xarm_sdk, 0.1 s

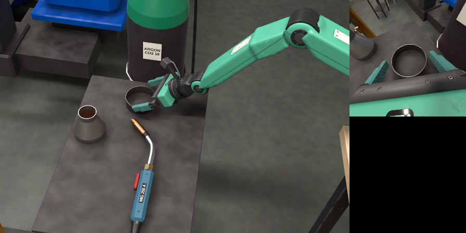R 699 -169 43, 78 -19 -59, -23 -97 0, 110. Camera 529 765 1031, 5 -66 -75, -99 -14 6
arm.set_servo_cartesian([698.8, -168.8, 42.8, 180.0, -53.7, -13.6])
arm.set_gripper_position(850)

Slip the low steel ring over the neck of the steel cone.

arm.set_servo_cartesian([704.8, -170.0, 27.0, 180.0, -53.8, -13.5])
